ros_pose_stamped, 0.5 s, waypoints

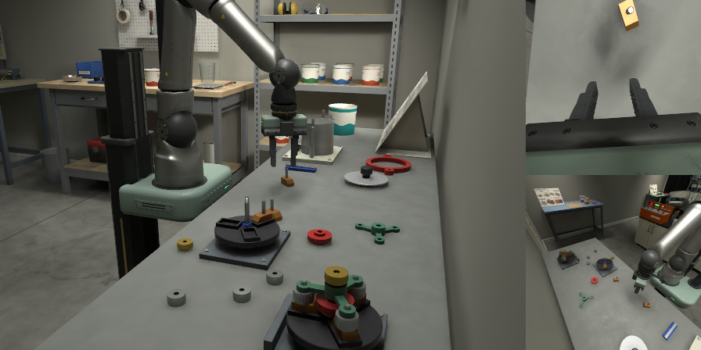R 377 -43 945, 0 -1 -100, 88 48 0, 42. Base. Camera 697 -1136 1271, -31 90 -30, 94 33 0
pose: {position: {x: 0.3766, y: -0.0426, z: 0.9453}, orientation: {x: 0.510, y: 0.860, z: -0.002, w: 0.004}}
gripper: {position: 0.0423}
base: {forward: 0.0000, left: 0.0000, turn_left: 0.000}

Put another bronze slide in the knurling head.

pose: {position: {x: 0.3642, y: 0.0489, z: 0.9118}, orientation: {x: 0.387, y: 0.922, z: 0.001, w: 0.003}}
base: {forward: 0.0000, left: -0.0002, turn_left: 0.000}
